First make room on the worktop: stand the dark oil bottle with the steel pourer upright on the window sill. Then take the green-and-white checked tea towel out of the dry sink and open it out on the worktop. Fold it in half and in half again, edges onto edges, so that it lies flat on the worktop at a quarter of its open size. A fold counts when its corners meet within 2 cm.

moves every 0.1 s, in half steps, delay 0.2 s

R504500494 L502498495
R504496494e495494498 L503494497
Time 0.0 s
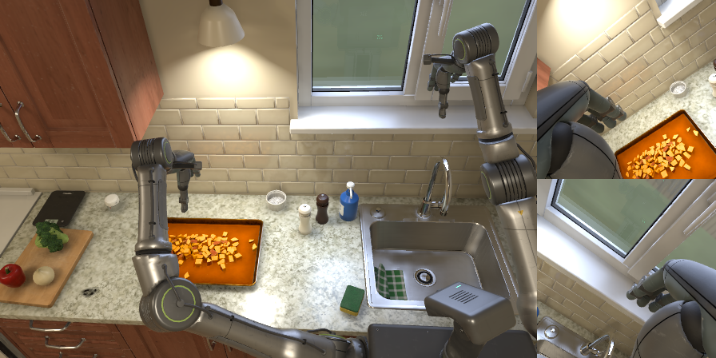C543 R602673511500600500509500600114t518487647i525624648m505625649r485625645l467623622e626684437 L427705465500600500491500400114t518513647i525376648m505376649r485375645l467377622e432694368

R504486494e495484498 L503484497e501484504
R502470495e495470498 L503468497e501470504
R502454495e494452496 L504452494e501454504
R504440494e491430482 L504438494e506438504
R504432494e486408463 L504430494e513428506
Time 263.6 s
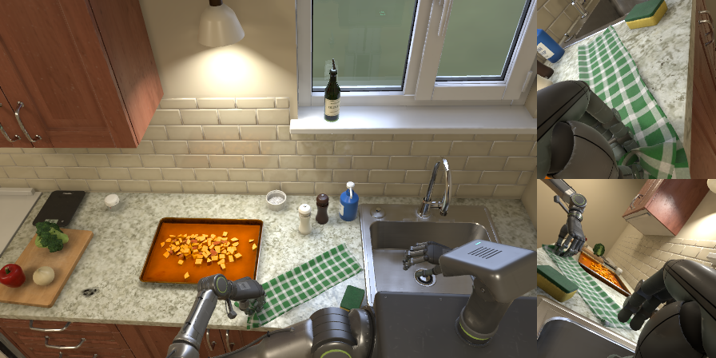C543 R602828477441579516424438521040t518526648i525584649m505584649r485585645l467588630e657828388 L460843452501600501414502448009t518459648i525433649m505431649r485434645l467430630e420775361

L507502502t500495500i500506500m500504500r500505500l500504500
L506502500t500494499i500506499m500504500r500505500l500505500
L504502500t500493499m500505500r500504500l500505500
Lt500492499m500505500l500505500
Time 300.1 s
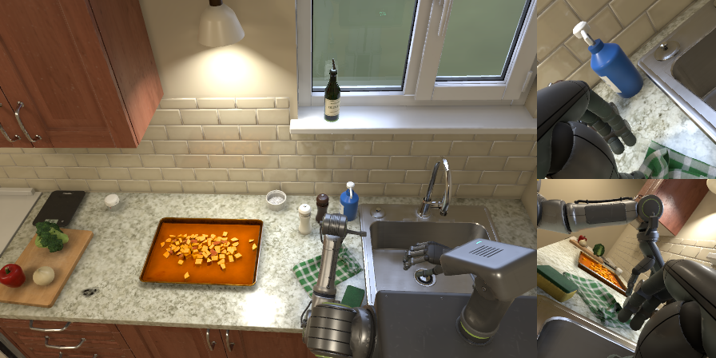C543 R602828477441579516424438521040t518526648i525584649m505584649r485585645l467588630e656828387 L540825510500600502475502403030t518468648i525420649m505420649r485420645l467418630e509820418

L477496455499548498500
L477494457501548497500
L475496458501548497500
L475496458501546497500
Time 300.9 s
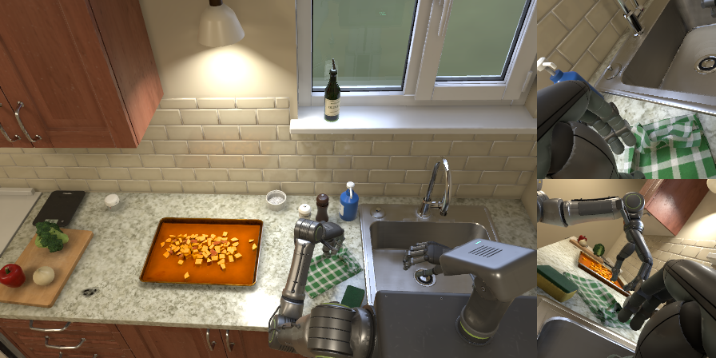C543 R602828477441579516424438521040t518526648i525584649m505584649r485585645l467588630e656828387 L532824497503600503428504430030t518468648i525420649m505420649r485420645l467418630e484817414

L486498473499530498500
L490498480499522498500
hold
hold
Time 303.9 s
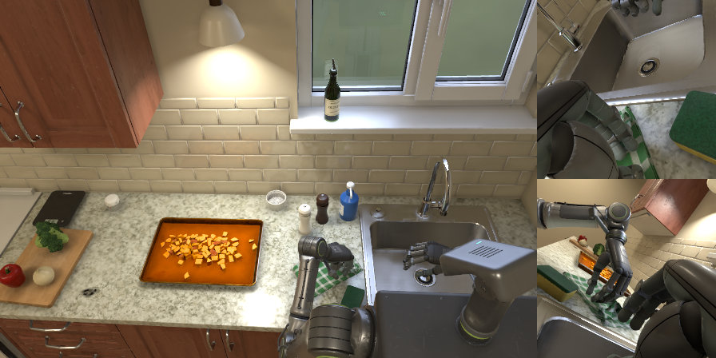C543 R602828477441579516424438521040t518526648i525584649m505584649r485585645l467588630e656828388 L539840484500600500413500450015t518461648i525427649m505428649r485427645l467425630e495825403

L499512498
L501512497
L501510497
L499498498
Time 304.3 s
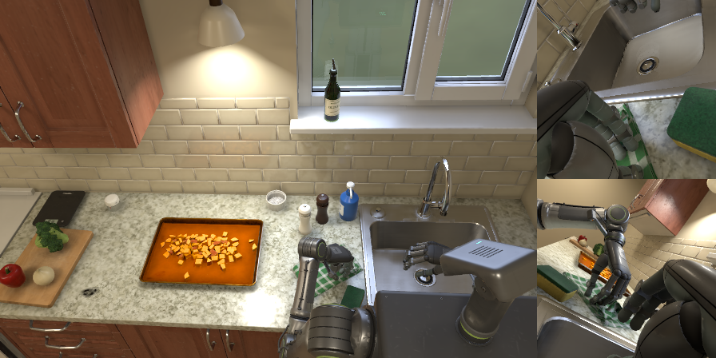C543 R602828477441579516424438521040t518526648i525584649m505584649r485585645l467588630e656828388 L539842484500600500413500450015t518461648i525428649m505428649r485427645l467425630e496826402

Lm500499500
hold
hold
hold
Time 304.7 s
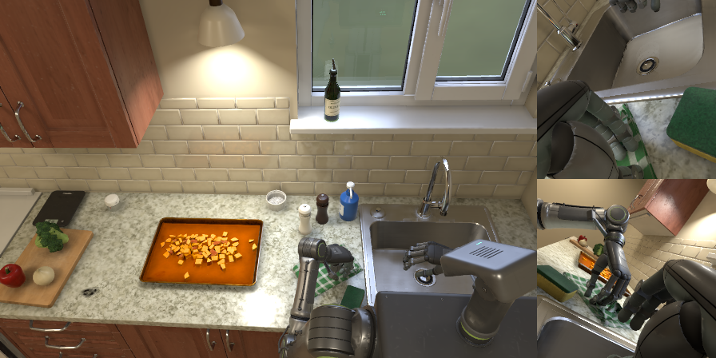C543 R602828477441579516424438521040t518526648i525584649m505584649r485585645l467588630e656828388 L539842484500600500413500450015t518461648i525428649m505428649r485427645l467425630e495826402

hold
L502500499t500503500i500497501m500497500r500497500l500497500
L504500500t500508500i500493501m500494500r500493500l500493500
L507500502t500513499i500488500m500491500r500490500l500491500
L507500502t500516499i500483500m500489500r500489500l501490500
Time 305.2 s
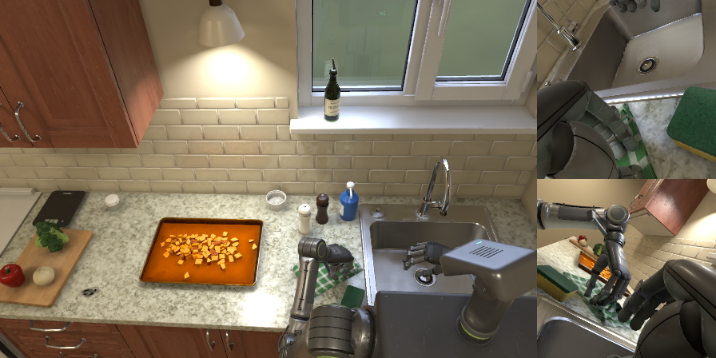C543 R602828477441579516424438521040t518526648i525584649m505584649r485585645l467588630e656828388 L539842484500600500413500450020t518463648i525427649m505425649r485424645l467422630e496826402

L510500503t500513500i500480500m500489500r500489500l501489500
L510500503t500509501i500480499m500489500r500490500l500489500
L510500503t500508501i500481499m500490500r500490500l500489500
L507500502t500508500i500482498m500489500r500490500
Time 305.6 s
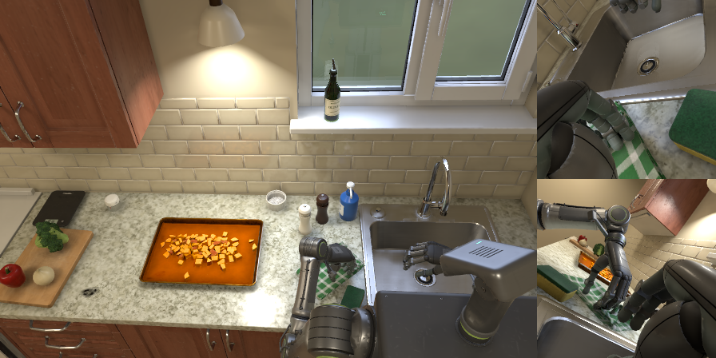C543 R602828477441579516424438521040t518526648i525584649m505584649r485585645l467588630e656828388 L540842485500600500413500450054t518480648i525406649m505411649r485410645l467408630e497826403

L507500502t500510500i500484498m500486500r500489500l500491500
L507500502t500513499i500486498m500483499r500489500l500490499
L508500503t500513500i500496501m500481499r500489500l500490498
L508500503t500510500i500504503m500484499r500492500l500493498
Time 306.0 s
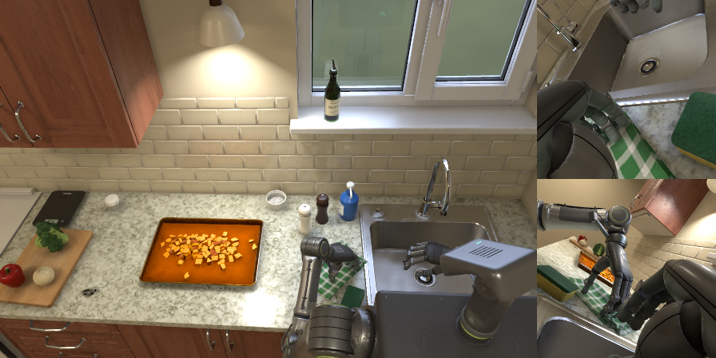C543 R602828477441579516424438521040t518526648i525584649m505584649r485585645l467588630e656828388 L542842485500600500413500450084t517491648i525384646m505396649r485396645l467394630e499826403

L508500503t500504500m500489499l500496498
L509500501i500505501m500495499
L507502502t500496501m500501501r500502500l500499500
L507502502t501492501i500505501m500506502r500503500l499499500
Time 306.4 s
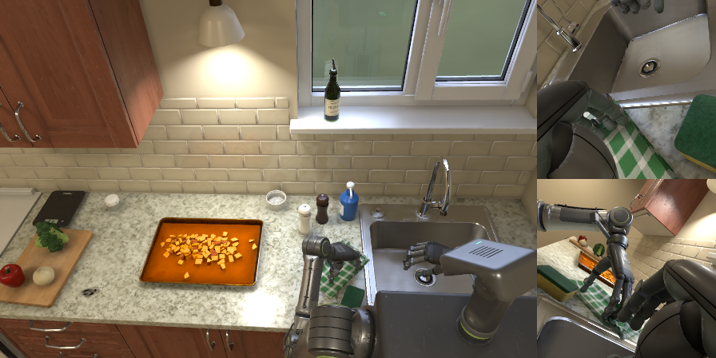C543 R602828477441579516424438521040t518526648i525584649m505584649r485585645l467588630e656828388 L543842486500600500413500450099t517500648i525387649m505379647r485389645l468391629e500826404

L507500502t501490501i500505501m500507502
L507500502m500506501
L508502503t500494500i500503500r500501500
L508502503t500498500m500503500r500502500l500501500
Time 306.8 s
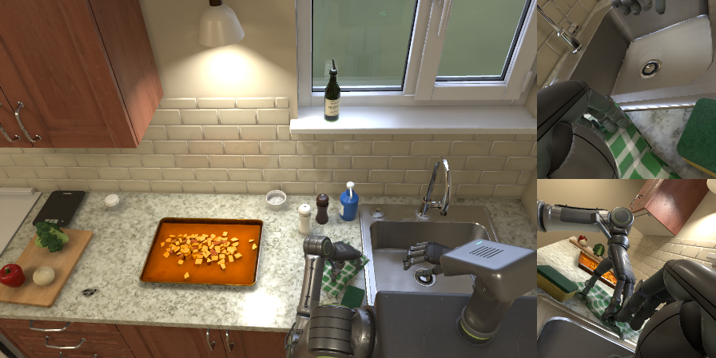C543 R602828477441579516424438521040t518526648i525584649m505584649r485585645l467588630e656828388 L544842487501600500413501450086t518492649i525392650m505385649r485391645l467390628e501826404

L507502502m500503500r500503500l500502501
L507502502t500501500r500503500l500502501
L507500502
L508500503t500502500l500501500
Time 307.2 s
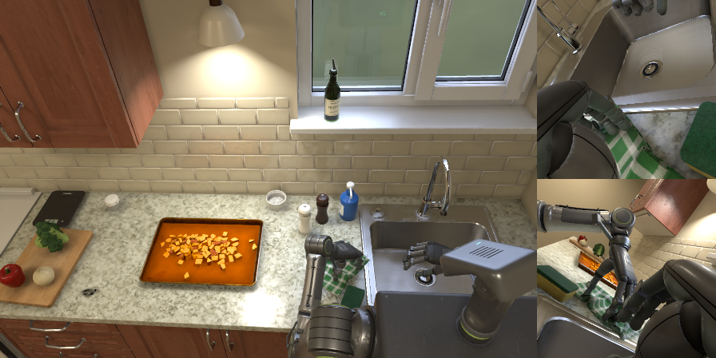C543 R602828477441579516424438521040t518526648i525584649m505584649r485585645l467588630e656828388 L545842487501600500413501450082t518491649i525394650m505389649r485394645l467393630e502826405

L508502503
L510502503
L509500501t500501500i500498500
L509500501
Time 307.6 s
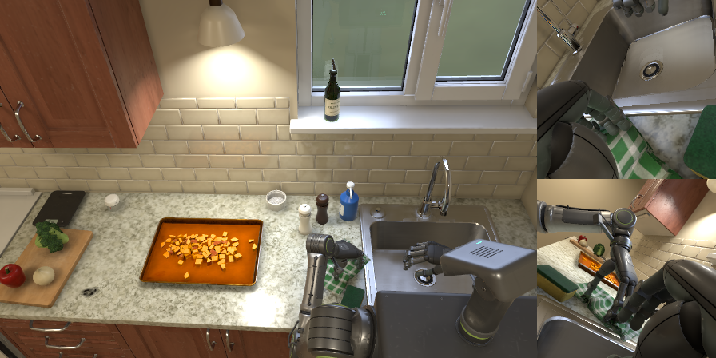C543 R602828477441579516424438521040t518526648i525584649m505584649r485585645l467588630e656828388 L546842488500600500413500450084t518493649i525394650m505389649r485395645l468398631e504826406

L507502502
hold
hold
hold
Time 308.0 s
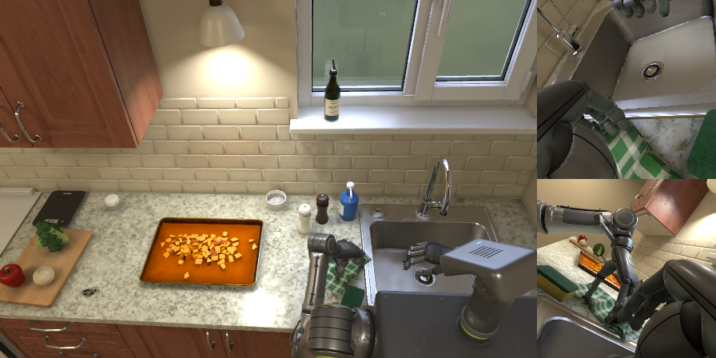C543 R602828477441579516424438521040t518526648i525584649m505584649r485585645l467588630e656828388 L548842489501600500413501450085t518494649i525394650m505389649r485395645l468398631e505825406

L499484498
L497468497t500497500i500501500m500501500
L492446497t500492500i500503500m500502500
L483434496t500492500i500504500
L461432493t500493500i500503500m500502500r500501500
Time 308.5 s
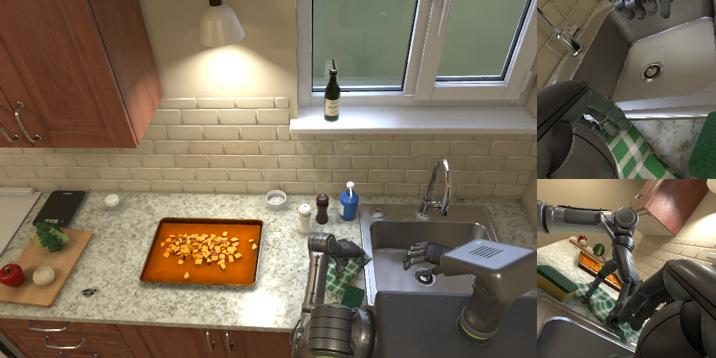C543 R602828477441579516424438521040t518526648i525584649m505584649r485585645l467588630e656828388 L547840489500600500413500450083t518493649i525394650m505390649r485395645l468398631e504825408

L448446494t500504500i500500499m500502500r500503500l499498499
L459468494t500502500i500502500m500505500r500505500l499499499
Lt500502499i500503500m500505500l499499499
Lm500505500r500502500l499497498
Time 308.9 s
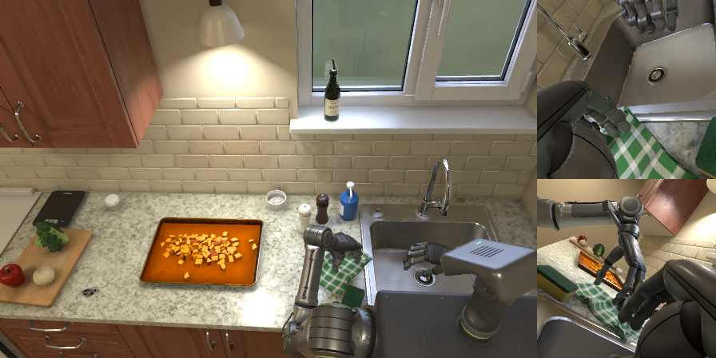C543 R602828477441579516424438521040t518526648i525584649m505584649r485585645l467588630e656828387 L541830488500600500413500450076t518488649i525397649m505392649r485397645l468399631e494821412

Lm500505500l499496498
Lt500497500i500502500m500502500l499496498
L492500490t499500500i500501500m500501500l499493498
L478504483499498503500m500501500l499496498
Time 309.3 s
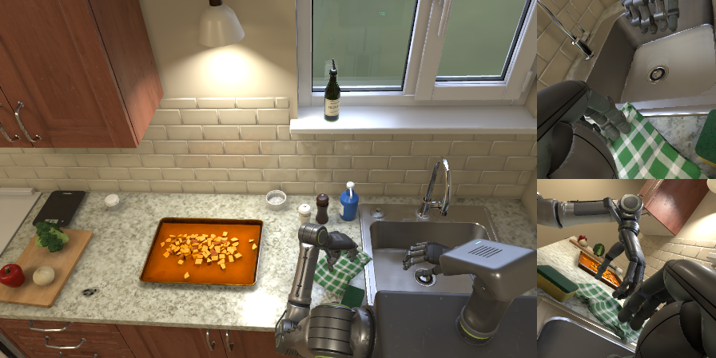C543 R602828477441579516424438521040t518526648i525584649m505584649r485585645l467588630e656828388 L540829488500600500413500450071t518488648i525400649m505399649r485400645l468401632e494821412

L456510468499496503500t500501500l499497498
L437516453498494505500l499498499
L428520446498494505500l499496498
L429520448496494506500l499496498
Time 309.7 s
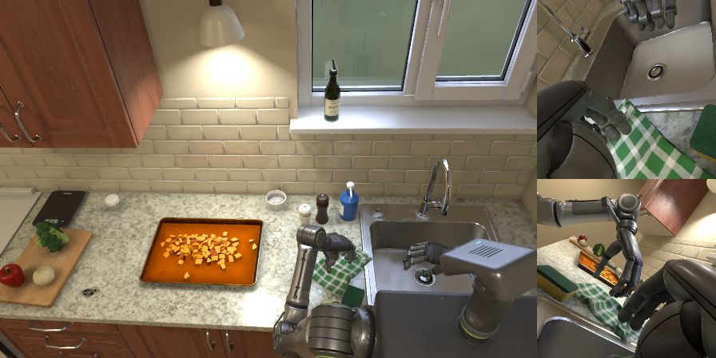C543 R602828477441579516424438521040t518526648i525584649m505584649r485585645l467588630e656828388 L536830485499600499414499449070t518488648i525401649m505400649r485400645l468401632e488821408

L441522456l499496498
L455526466497496503500l499496498
L467528476l499496498
L478530483l499495498
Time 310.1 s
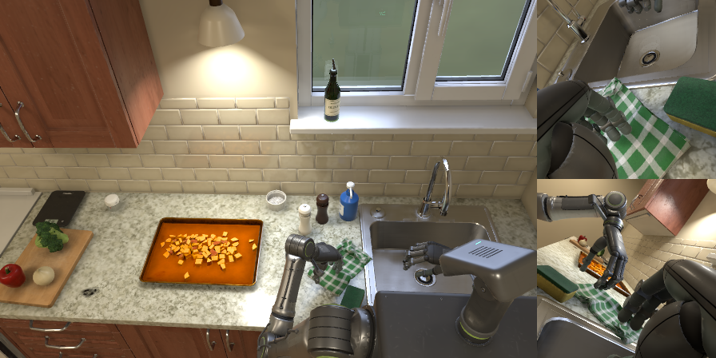C543 R602828477441579516424438521040t518526648i525584649m505584649r485585645l467588630e657828387 L524834477496600498416496446070t518488648i525401649m505400649r485400645l468402632e477821399

L485522489l499495498
L493512492
Ll499496498
Ll499496498
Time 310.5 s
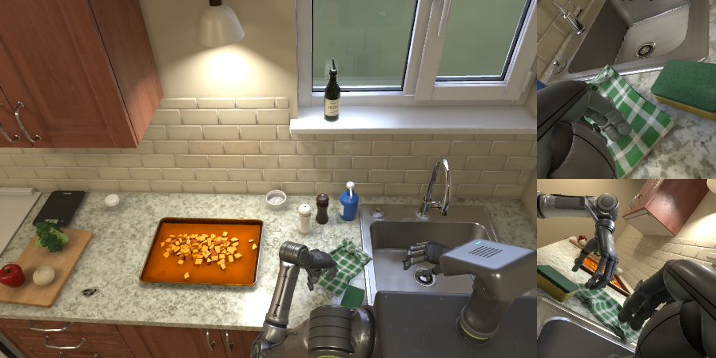C543 R602828477441579516424438521040t518526648i525584649m505584649r485585645l467588630e656828388 L520838475496600497416495445070t518488648i525401649m505400649r485400645l468401632e474821395

Ll499496498
Ll499496498
L501500497l499496498
L501504497l499496498
L501508497l499496498
L502510499l499496498
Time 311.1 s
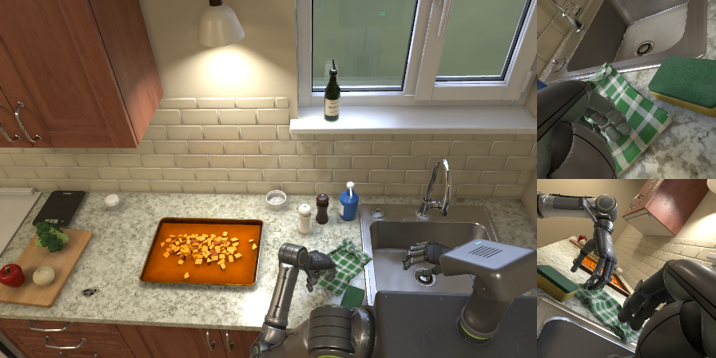C543 R602828477441579516424438521040t518526648i525584649m505584649r485585645l467588630e656828388 L520839474496600497416495445070t518488648i525401649m505400649r485400645l469402632e474821394

L502510499l499495498
L502512499l499495498
L501512497
L501512497l499496498
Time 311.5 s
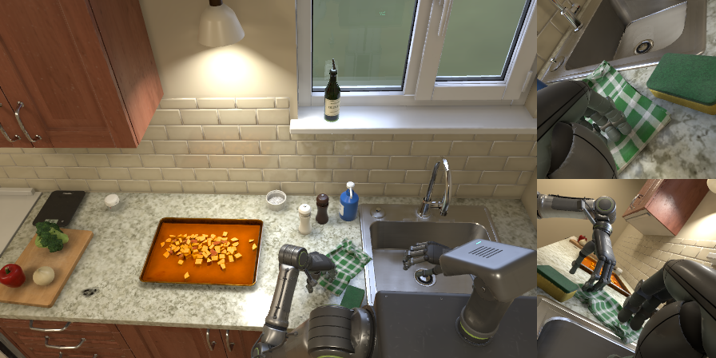C543 R602828477441579516424438521040t518526648i525584649m505584649r485585645l467588630e656828388 L520841474496600497416495446070t518488648i525401649m505400649r485400645l469402632e475822393

L501510497l499496498
L501498497i501499500l499496498
Ll499496498
Li501498500l499496498
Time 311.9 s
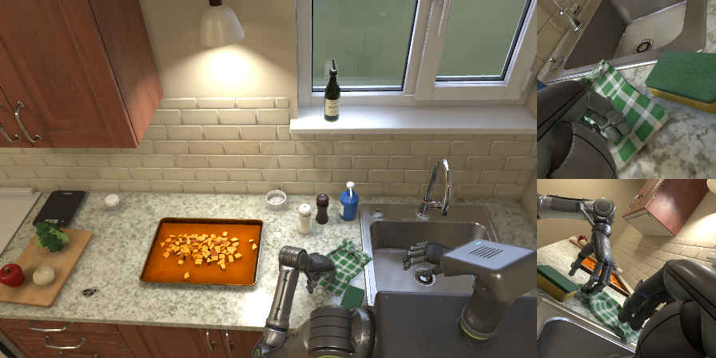C543 R602828477441579516424438521040t518526648i525584649m505584649r485585645l467588630e656828388 L520842475496600498416496445069t518488648i525402649m505401649r485400645l469402632e475822393

Ll499496498
Ll499496498
Ll499495498
L501498497l499495498
L499498496
L489500494
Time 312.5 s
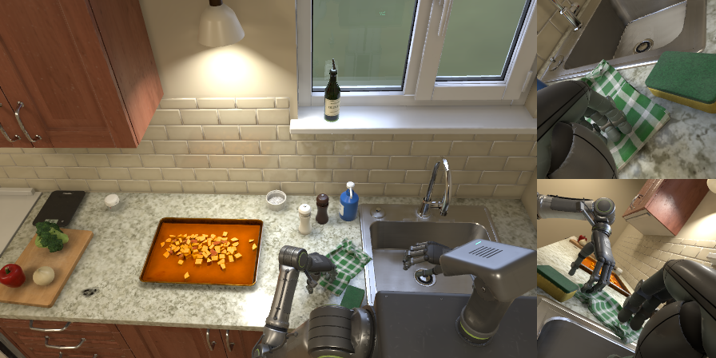C543 R602828477441579516424438521040t518526648i525584649m505584649r485585645l467588630e656828388 L520842474496600497416495445070t518488648i525400649m505400649r485400645l469402632e475822393

L479500489i500499500
L467500487
L459500483
L455500483i499500500m499501500
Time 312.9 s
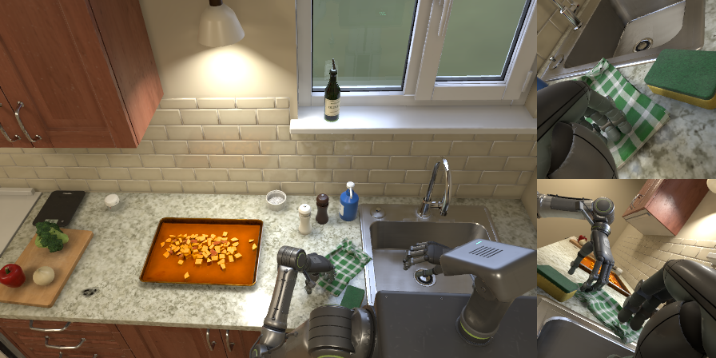C543 R602828477441579516424438521040t518526648i525584649m505584649r485585645l467588630e656828388 L517842473496600497416495446070t518488648i525400649m505400649r485400645l469401632e472821391

L455500483
L455500483
L455500483i500501500
L455500483
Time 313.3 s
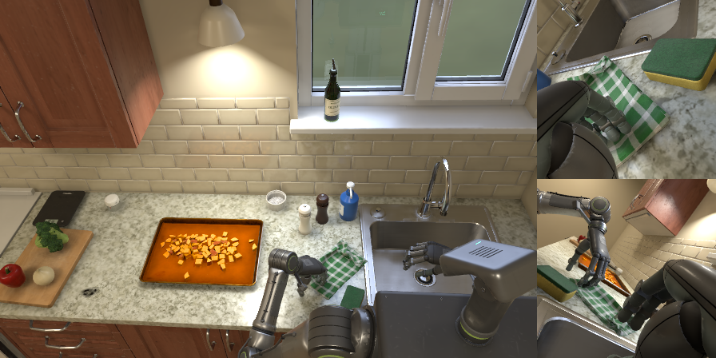C543 R602828477441579516424438521040t518526648i525584649m505584649r485585645l467588630e656828388 L510842471496600497416495446070t518488648i524400649m504400649r485400645l469401632e463817388

L455500483
L457500482m501502500
L457500482
L455500483
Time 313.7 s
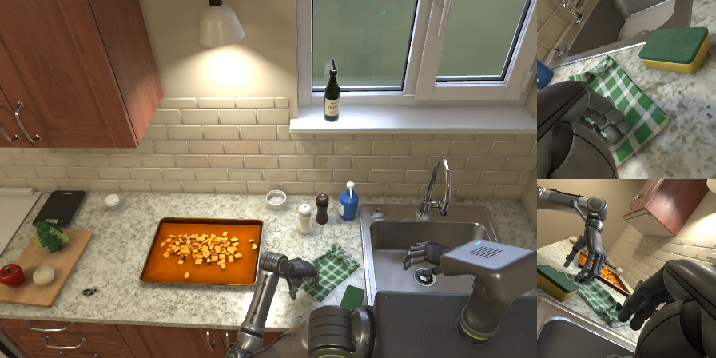C543 R602828477441579516424438521040t518526648i525584649m505584649r485585645l467588630e657828388 L503842469496600497416495446070t518488648i525400649m504400649r485400645l469401632e454813384

L455498483
L458498484m500501499
L465500486i501500499
L477500490
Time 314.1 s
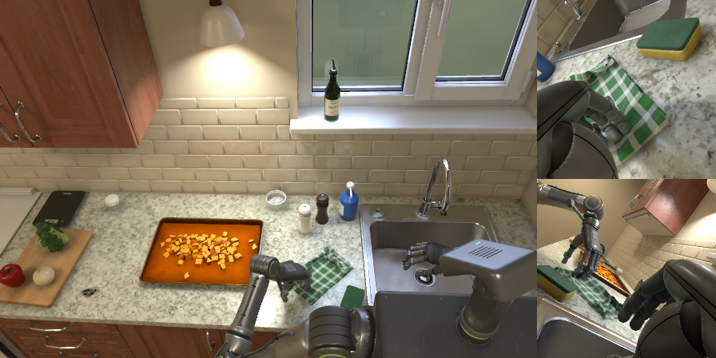C543 R602828477441579516424438521040t518526648i525584649m505584649r485585645l467588630e657828388 L495842466496600497416495446069t518488648i525400649m505401649r485400645l469401632e446807380

Lm500500501
L497498497
Li500500501m500500501
hold
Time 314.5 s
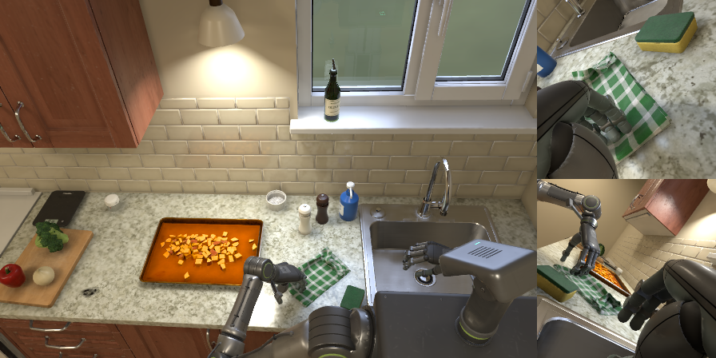C543 R602828477441579516424438521040t518526648i525584649m505584649r485585645l467588630e657828388 L492842465496600497416495445069t518488648i526400648m505401649r485400645l469401632e443805378

hold
L501484497i499500500
L501468497m499500500
L501456497
L503456497
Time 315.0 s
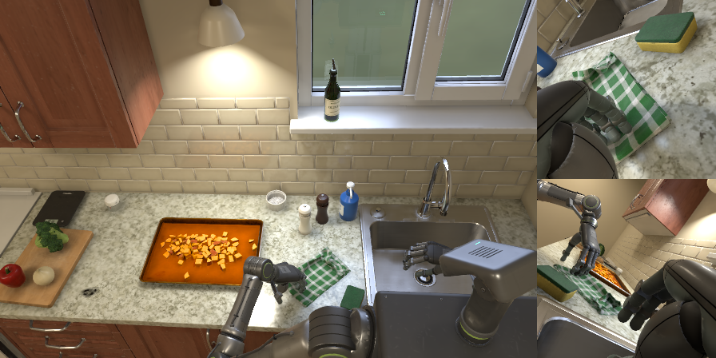C543 R602828477441579516424438521040t518526648i525584649m505584649r485585645l467588630e657828388 L492841465496600497416495445070t518488648i525400649m505401649r485400645l469401632e442804379

L501468497
Lm501500500
L502492499
hold
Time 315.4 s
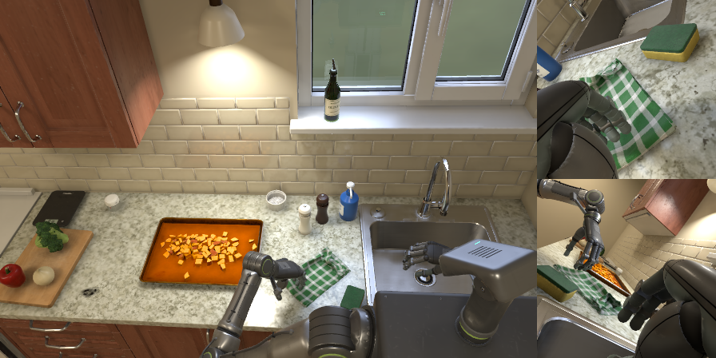C543 R602828477441579516424438521040t518526648i525584649m505584649r485585645l467588630e657828388 L492835465496600497416495445070t518488648i525400649m504401649r485400645l469401632e439800380

hold
hold
L510496498t500496500i500504500m500504500r500503500l498495498
L519494504501498497500t500493500i500507500m500507500r500507500l498498498
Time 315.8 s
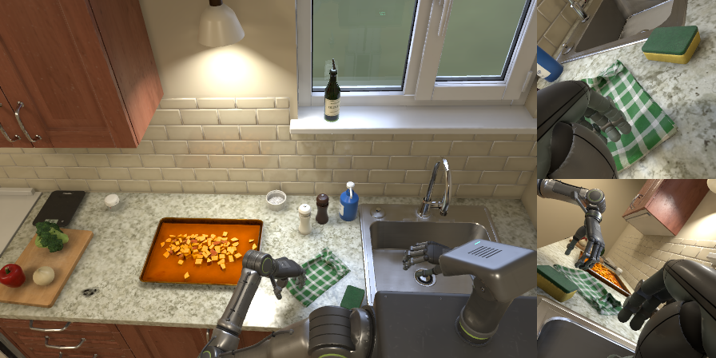C543 R602828477441579516424438521040t518526648i525584649m505584649r485585645l467588630e657828388 L492835465496600497416495445070t518488648i525400649m505401649r485400645l469401632e439800381

L533492507503498497500t500490500i500510500m500510500r500510500l499502498
L543490511504496494500t500489500i500510500m500510500r500511500l500505498
L557490515506496493500t500490500i500511500m500511500r500511500l500507499
L567490519506496493500t500490500i500511500m500511500r500511500l500508500
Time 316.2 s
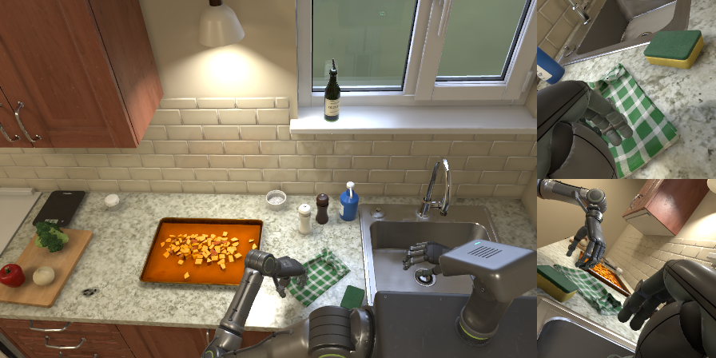C543 R602828477441579516424439521040t518526648i525584649m505584649r485585645l467588630e657828388 L496834466498600498417497444049t518478648i525411649m505411649r485410645l468404630e442803382

L572492522506496493500t500490500i500511500m500511500r500510500l500509500
L572494522506496493500t500490500i500505500m500505500r500505500l500510500
L570500520505494492500t500497500i500505500m500504500r500505500l500511500
L570504520505494492500t500497500l500505500
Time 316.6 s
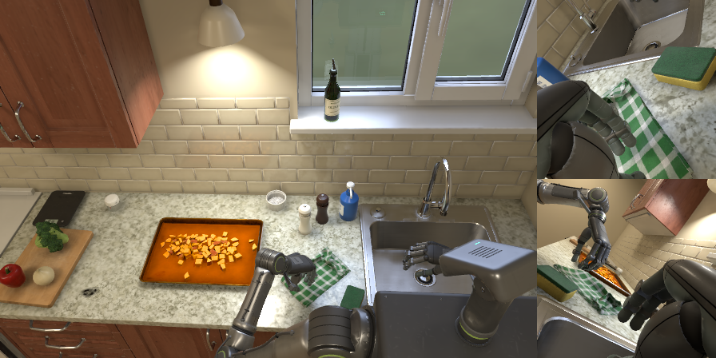C543 R602828477441579516424439521040t518526648i525584649m505584649r485585645l467588630e657828388 L507833470502600501418502442024t518465648i525423649m505424649r485423645l468415630e452811386

L567508519505494492500t500498499i500503499m500503499l500505500
L565508520506496493500t500499500i500501500m500501500l500501500
L558510518506496493500t500499500l500502500
L551510515l500501500
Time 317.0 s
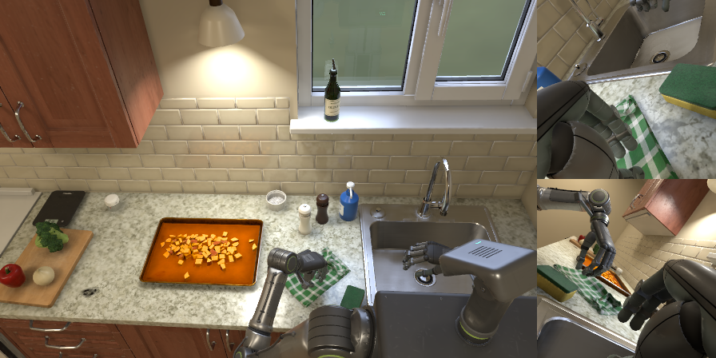C543 R602828477441579516424439521040t518526648i525584649m505584649r485585645l467588630e656828388 L518834474506600504420507440018t518462648i524427649m505426649r485426645l467422630e465818388

L539512513503498497500
L530512510
L523514510
L519516510502500499500
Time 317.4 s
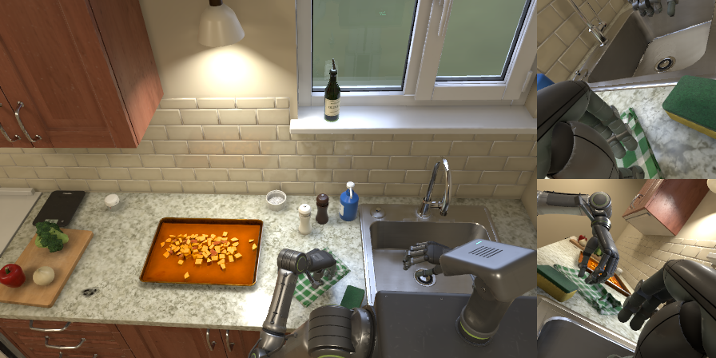C543 R602828477441579516424438521040t518526648i525584649m505584649r485585645l467588630e656828388 L526836477508599506421510439018t518462648i524426649m505426649r485426645l467423630e474823389

L516516509
L514514508
hold
L504504500
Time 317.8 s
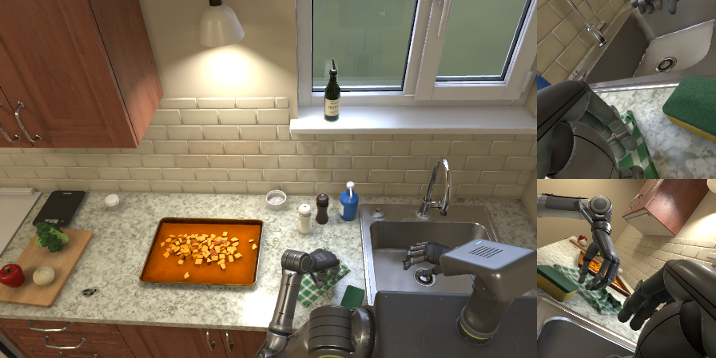C543 R602828477441579516424438521040t518526648i525584649m505584649r485585645l467588630e656828388 L528839479509599506421511439018t518462648i524426649m505426649r485426645l467423630e479824390

hold
hold
hold
hold
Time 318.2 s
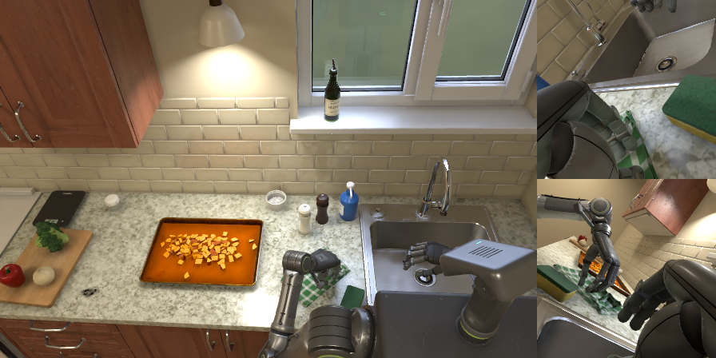C543 R602828477441579516424438521040t518526648i525584649m505584649r485585645l467588630e656828388 L529840479509599507421511439018t518462648i524426649m505426649r485426645l467423630e479825390

L501502497
L501506497
L501510497
L502512499
L502512499
L501512497
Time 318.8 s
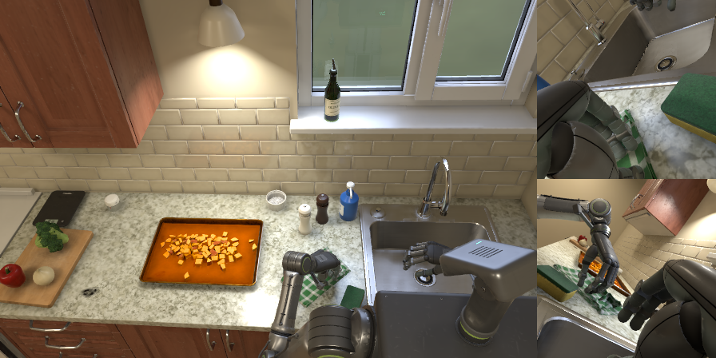C543 R602828477441579516424438521040t518526648i525584649m505584649r485585645l467588630e656828388 L529841479509599507421511439018t518462648i524426649m505426649r485426645l467423630e480825389

L501498497t499500500
hold
hold
hold
